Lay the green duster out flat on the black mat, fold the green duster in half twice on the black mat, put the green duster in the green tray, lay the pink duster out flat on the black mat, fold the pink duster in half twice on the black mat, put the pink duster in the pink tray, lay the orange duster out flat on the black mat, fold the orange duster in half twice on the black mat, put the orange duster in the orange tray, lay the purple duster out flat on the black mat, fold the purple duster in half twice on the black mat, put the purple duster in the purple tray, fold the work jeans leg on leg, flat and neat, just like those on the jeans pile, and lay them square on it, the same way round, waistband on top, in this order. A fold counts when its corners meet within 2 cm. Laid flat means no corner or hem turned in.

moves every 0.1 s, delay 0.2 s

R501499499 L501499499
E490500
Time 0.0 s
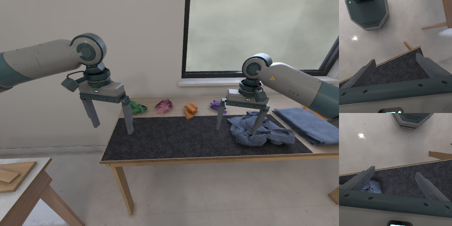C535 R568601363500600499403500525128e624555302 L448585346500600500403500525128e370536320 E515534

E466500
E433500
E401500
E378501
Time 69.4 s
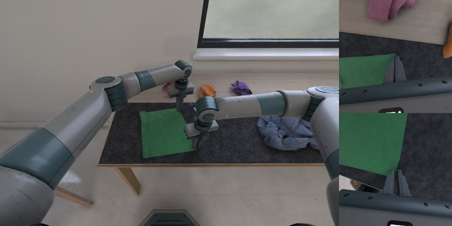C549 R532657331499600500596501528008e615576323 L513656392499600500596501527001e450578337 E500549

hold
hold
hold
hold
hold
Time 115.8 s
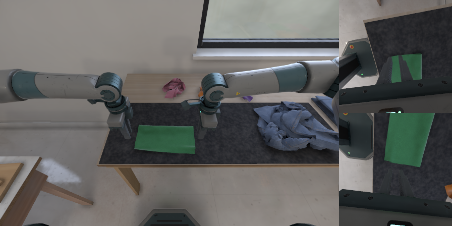C549 R533636336500600500501500600007e615552326 L454636335500600500501500600006e374557316 E500549

R477527511 L528523517e528513519
R478530510 L525529515
R483533508 L518535511
R488535505 L512538508
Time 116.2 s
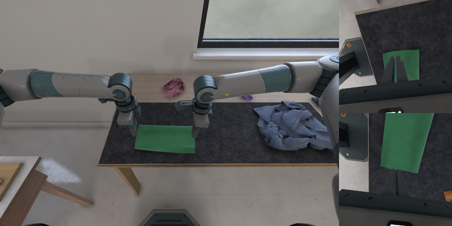C549 R527643339500600499501501600006e608557330 L462641340500600499501501600007e382560322 E500549

R494531503 L506534504
R498524501 L503526501
R500514501 L502515500
L501507499
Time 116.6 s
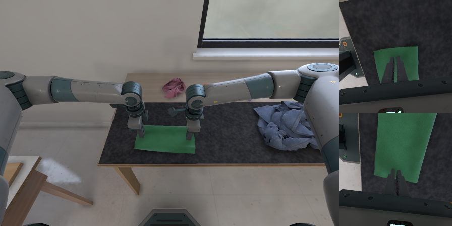C549 R523653341500600499501501600006e604564331 L465653343499600499501501600007e386567323 E500549

hold
hold
R501500499 L500500499500500500497
hold
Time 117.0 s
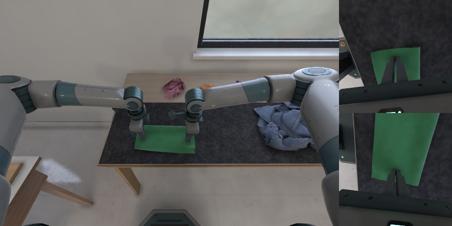C549 R523656341500600500501500600006e604565331 L466656343500600500501500600007e386568323 E500549

L500500499500500500508
hold
hold
hold
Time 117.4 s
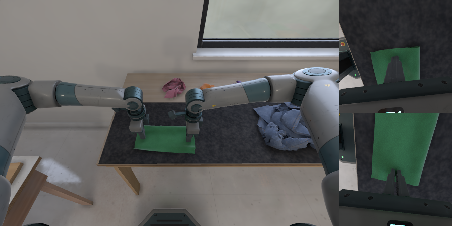C549 R523656342500600500501500600006e604565331 L466656343500600499501501600006e386569324 E500549

hold
R500500501 L500499500
R500500503 L500499502
R500500506 L500500503
R501500508 L500500504
R501500509 L500500504
R502500509 L500500504
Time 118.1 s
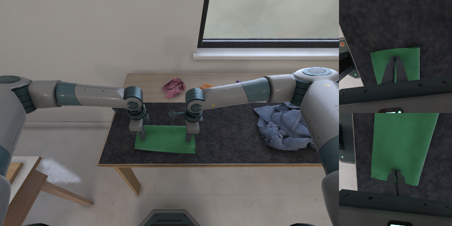C549 R523656343500600499501501600006e604565331 L466656344500600499501501600006e386568324 E500549

R501500509 L500500505
R501501509e499497501 L501500505
R501501507 L501500504
R501501506 L501500503
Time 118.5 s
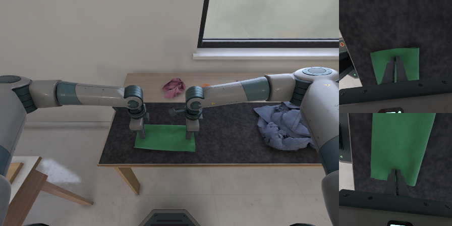C549 R523656346500600499501501600006e604565331 L466656345500600499501501600006e387568324 E500549

L500500502
hold
hold
hold
